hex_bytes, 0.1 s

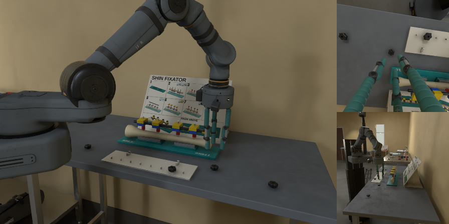R 166 328 829, 1 100 6, -88 4 -48, 42. Base. Camera 1273, 1 26 97, 100 -2 0

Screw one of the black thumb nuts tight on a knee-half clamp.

81E8088747DE81C7D1AB9800800800
